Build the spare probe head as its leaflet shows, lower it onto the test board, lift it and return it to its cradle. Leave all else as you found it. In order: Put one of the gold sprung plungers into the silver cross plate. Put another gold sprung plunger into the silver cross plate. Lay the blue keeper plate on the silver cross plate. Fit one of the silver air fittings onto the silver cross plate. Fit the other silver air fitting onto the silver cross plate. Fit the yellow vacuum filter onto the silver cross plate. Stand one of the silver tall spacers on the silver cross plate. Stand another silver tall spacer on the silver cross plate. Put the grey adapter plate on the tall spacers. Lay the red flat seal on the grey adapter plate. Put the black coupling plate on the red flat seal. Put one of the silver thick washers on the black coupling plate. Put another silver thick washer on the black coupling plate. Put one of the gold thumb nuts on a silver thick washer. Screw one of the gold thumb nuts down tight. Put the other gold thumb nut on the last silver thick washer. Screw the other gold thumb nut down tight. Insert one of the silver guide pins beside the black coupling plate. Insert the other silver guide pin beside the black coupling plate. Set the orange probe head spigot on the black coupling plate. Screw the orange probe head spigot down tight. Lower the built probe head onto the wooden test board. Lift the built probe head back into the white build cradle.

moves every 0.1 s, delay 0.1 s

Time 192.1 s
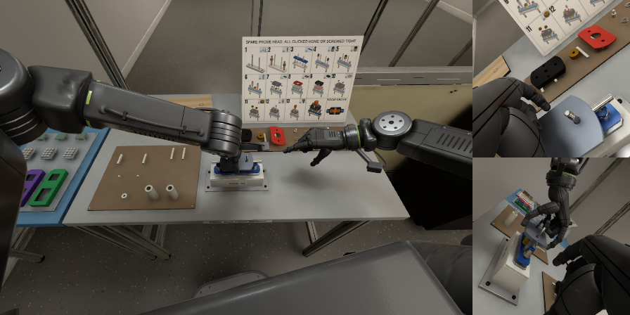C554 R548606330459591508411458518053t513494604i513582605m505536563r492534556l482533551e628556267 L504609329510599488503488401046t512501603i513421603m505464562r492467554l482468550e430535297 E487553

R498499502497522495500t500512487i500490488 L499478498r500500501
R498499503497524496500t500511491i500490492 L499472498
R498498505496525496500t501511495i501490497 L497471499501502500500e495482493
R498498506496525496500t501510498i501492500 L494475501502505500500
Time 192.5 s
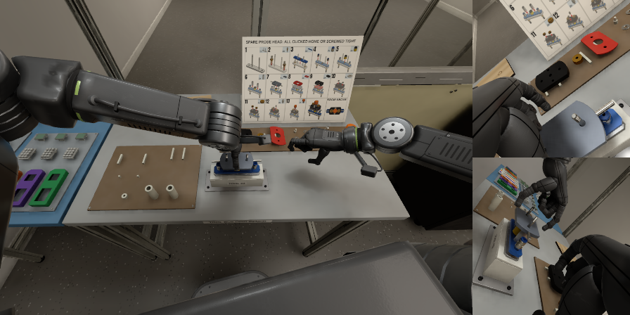C554 R548606331466593514416464541028t513511592i513567592m505536563r492533556l482533550e629556263 L504602329510599488503488401046t512501603i513421603m505464562r492467555l482468550e429530296 E487553

R498498507496525497500t501505499 L489481502504511500500
R498499508496525497500i500496500 L483488504505516500500
R497499509496526497500i500497500 L477493505507520500500
R498499511495526497500 L474498506507522500500
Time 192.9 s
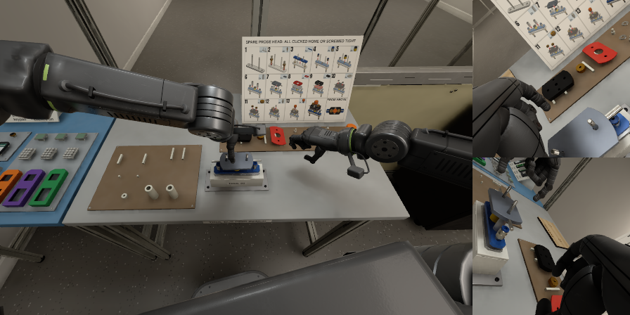C554 R548606334473595516427469561018t514518590i514560592m505536563r492533556l482533550e629555263 L501596330509599491493492401046t512501603i513421603m505464562r492467555l482468550e425527294 E487553

R498499512495526498500t500503500 L472500506508523500500
R499499514495526499500i501496499m500500499r500500499 L472502507508524499500
R499499514495526499500t500501500i500500499 L471503507508524498500e464507480
R499499516495526499500t500501499i500498499 L471504507508524498500
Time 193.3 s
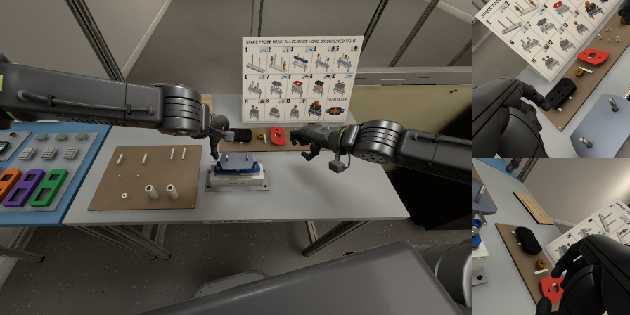C554 R548606337481597517447475581014t514520590i514557592m505536563r492533556l482533550e628555268 L493596333507600497469500405046t512501603i513421603m505464562r492467555l482468550e413529289 E487553

R499500516495526499500t500501500i500502500 L471504507507523498500
R499501517495526499500i500501501 L472505507507523497500
R499502518495525500500 L472505507507523496500
R499502519495525500500 L473505506507524496500
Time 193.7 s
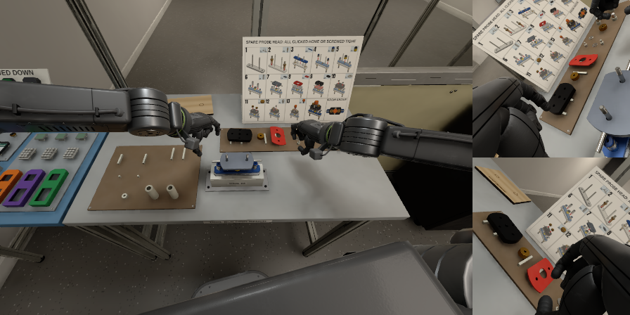C554 R548607343486598515472481594013t514521590i514557591m505536562r492533555l482533550e625553277 L484597336510599503445508417046t512501603i513421603m505464562r492467555l482468550e403531282 E487553

R498503519495525501500 L474504506507524496500
R499504520494525501500e479491536 L475503507507523495500e489507491
R499504520495525502500e478491536 L477503507507523495500e480537488
R499504521495525502500 L479503507506523494500
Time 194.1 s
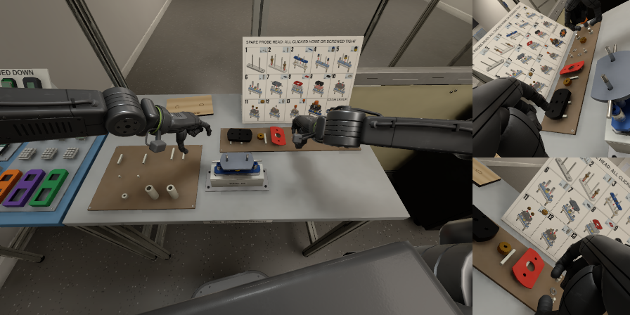C554 R548608349489599513499487599013t514521590i514558592m505536562r492533555l482533550e620551288 L476599338515599506425516435046t512501603i513421603m505464562r492467555l482468550e397533277 E487553

R499505521495525502500 L480504505506524494500
R499506521495525502500 L480503504505524493500
R500507521495525503500 L482503503505524493500
R500508520496526503500 L485502503504524493500
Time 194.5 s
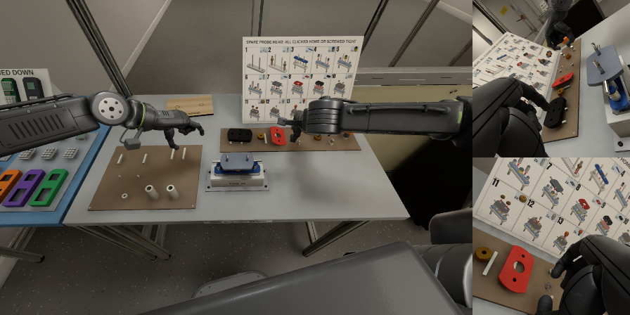C554 R548610356489599509527494596013t514521590i514558592m505536562r492533555l482533550e613549298 L470600340523597508413524457046t512501603i513421603m505464562r492467555l482468550e392549273 E487553

R500508520496525504500e474492525 L487502503504524493500
R500509518497525504500e472487525 L488501503503524492500e512523511
R500509518497525504500e472485523 L489501502503524492500e515518514
R500509516497525504500e472487521 L491501502502524492500e519515517
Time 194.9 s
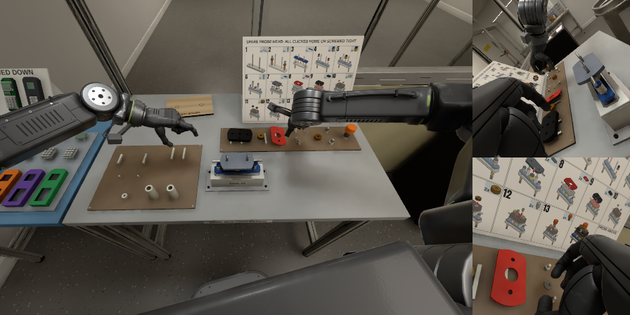C554 R548613363487599507553500585013t514521590i514558592m505536562r492533555l482533550e605547306 L465601342533594504407533483046t512501603i513421603m505464562r492467555l482468550e393560274 E487553

R501510514497525505500e473491519 L493501501502522493500e520511519
R501510513498525505500e475495517 L495500501501518494500
R501511511498525505500e476493515 L497500501501512496500
R500511509499525505500e477497514 L498499500500507498500
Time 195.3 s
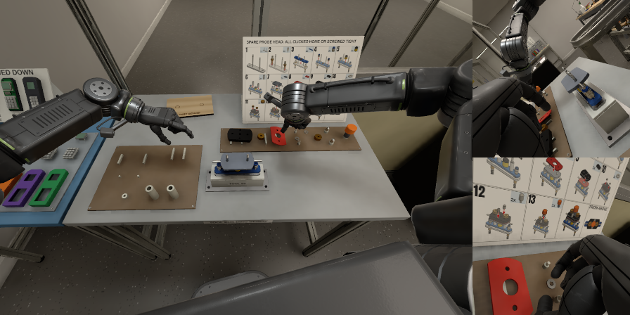C554 R548617368484598508574506567013t514521590i514558592m505536562r492533555l482533550e598543312 L463601342541591497409541507046t512501603i513421603m505464562r492467555l482468550e398564279 E487553

R500511507499525505500e480501512 L499500499500503499500
R500511505500525505500e480500511
R500511504500525506500e481500510
R500510503500525506500e483502509
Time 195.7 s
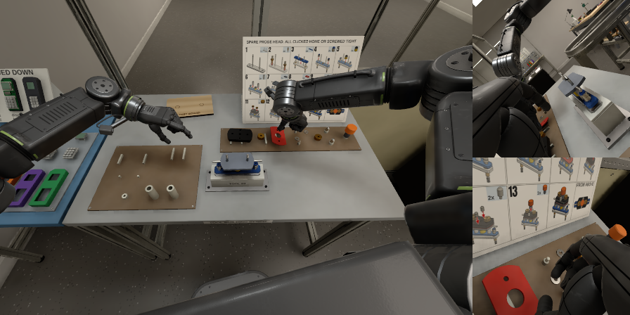C554 R548620371481598511589512543013t514521590i514558592m505536562r492533555l482533550e591543316 L463601342543590494411543512046t512501603i513421603m505464562r492467555l482468550e400564281 E487553

R500509502500525506500e487506507
R501509500501525506500e488508507
R500509500501523505500e487502506
R500508499501519504500e488499505
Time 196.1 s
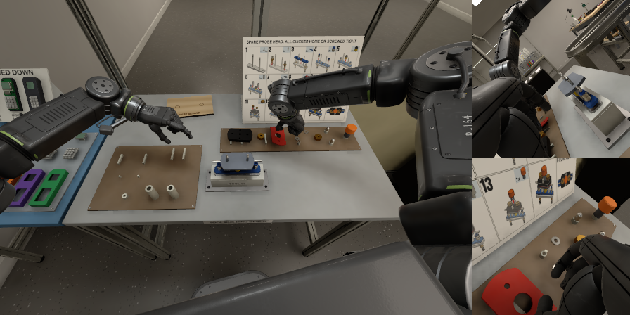C554 R548624373479596517597519517013t514521590i514558592m505536562r492533555l482533550e587544318 L463601342543590494411543512046t512501603i513421603m505464562r492467555l482468550e400564281 E487553

R500507499501513503500e489501505
R500507499e493502503
R500506499
R500504498500501500500
